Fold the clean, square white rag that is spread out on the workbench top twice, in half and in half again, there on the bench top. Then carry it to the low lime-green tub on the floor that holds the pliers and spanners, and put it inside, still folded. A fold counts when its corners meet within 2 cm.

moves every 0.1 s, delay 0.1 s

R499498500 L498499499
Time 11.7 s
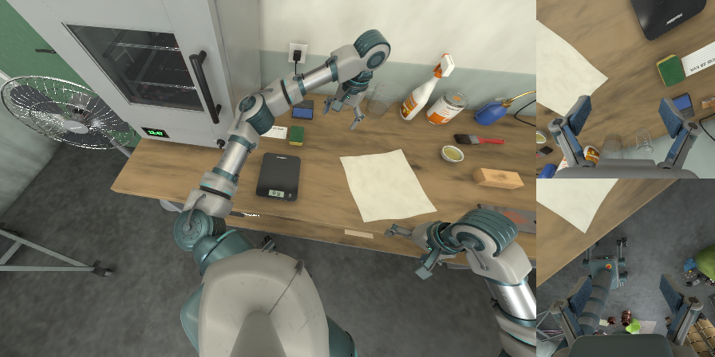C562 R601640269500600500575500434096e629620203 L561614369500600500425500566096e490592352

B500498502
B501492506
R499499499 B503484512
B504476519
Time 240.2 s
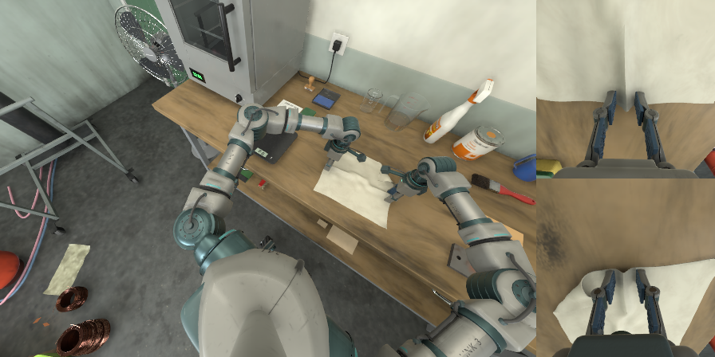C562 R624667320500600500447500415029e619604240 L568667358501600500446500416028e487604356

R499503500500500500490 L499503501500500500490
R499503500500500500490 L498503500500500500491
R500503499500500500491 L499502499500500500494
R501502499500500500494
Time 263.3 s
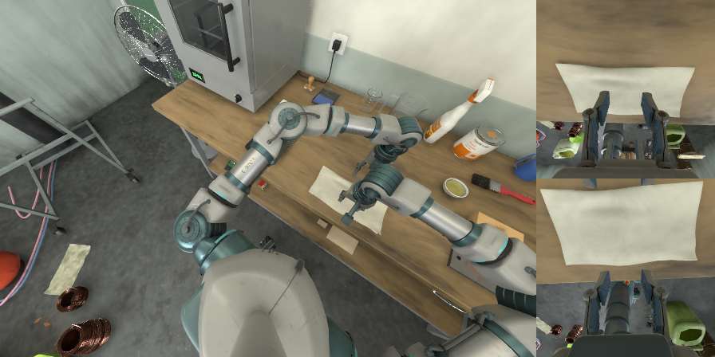C562 R571646305509599512581500441047e616589237 L588646331495600493581500441048e511587337

R500509499500499500500 L500509500500499499500
R501520499500498500500 L502520500500498499500
R501525500500497500500 L502526501500497500500
R501526500500496500500 L501527501501497500500
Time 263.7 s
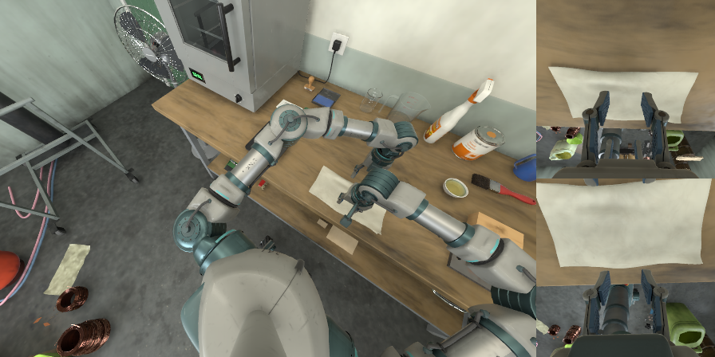C562 R571652305509599512582500443047e617592238 L589652332496600493582499442048e512589337

R500524499 L499525501
R499521498 L498521500
R499517499 L498517500
R499512499 L498513500
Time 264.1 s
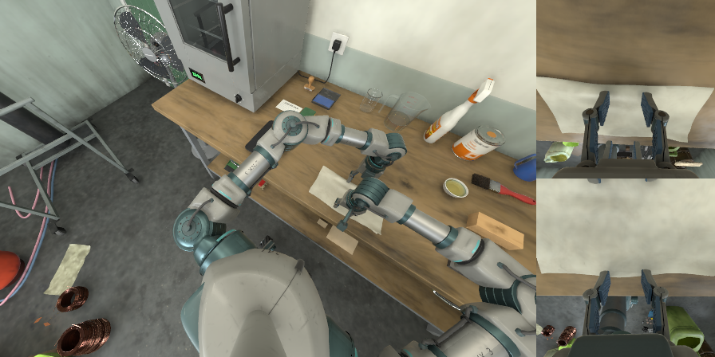C562 R572663305508599512584500445047e618598238 L589663332496600494583500444048e513595338

R499505499 L499507500
hold
hold
hold
R499500500 L498499499
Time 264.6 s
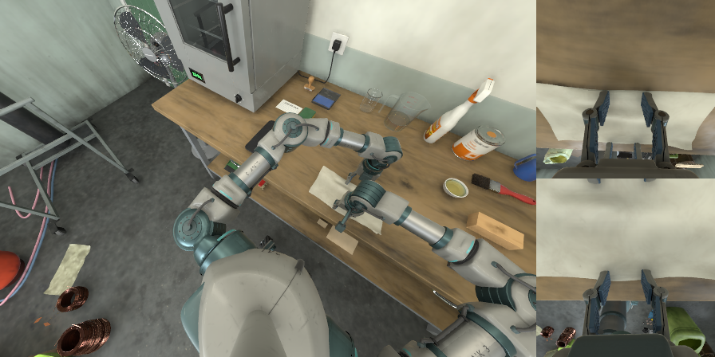C562 R572666305508599512584500445047e619600239 L589667332496600494583500444048e513597338

R499501500 L498501499
R499502500 L499502500
R499502500 L499502500
R499501499500500500491 L498502499500499500490
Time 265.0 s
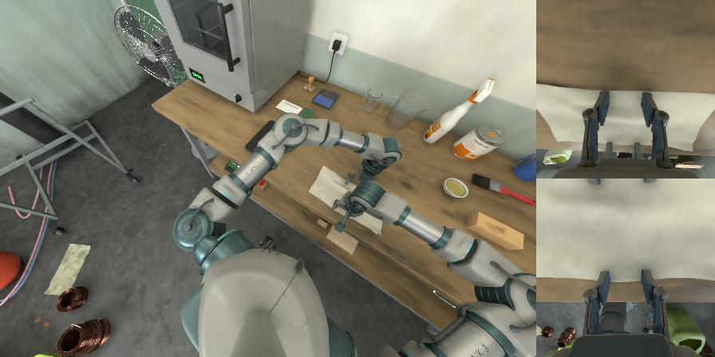C562 R572667305508599512584500445047e619601239 L589668332496600494583500444048e513597339

R499500499 L498503498
R499502499500500500490 L498503498499500500490
R499503499500500500490 L497504498499501500490
R499503499500500500490 L498504498500500500490
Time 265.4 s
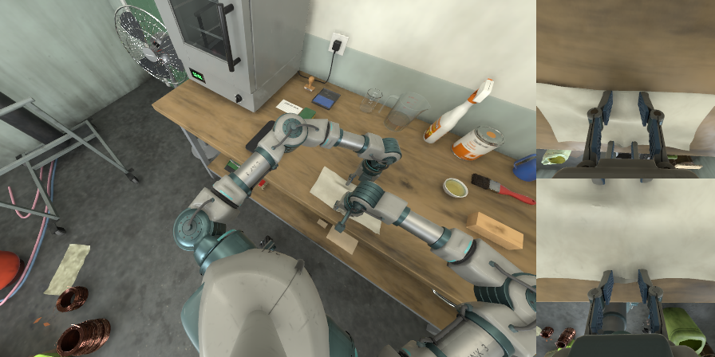C562 R572667305509599513584500445038e619601239 L590668332496600494583500445039e513597339

R499503500500500500490 L499504499500500500490
R500503500500500500490 L500504500499500500490
R501503501500500500490 L500503501499500500490
R500502501499500500490 L500504500499500500490
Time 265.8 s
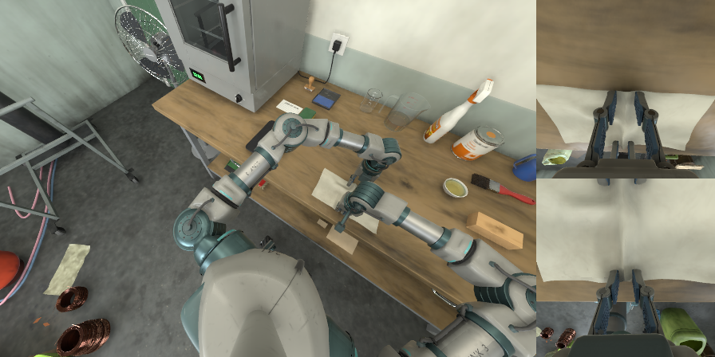C562 R572667305509599513584500445019e620601239 L590667333496600494583500445023e514597339

R499502500499500500493 L499503499499500500490
R499502499500500500495 L498503499500500500493
R499502498 L498502498500500500495
hold
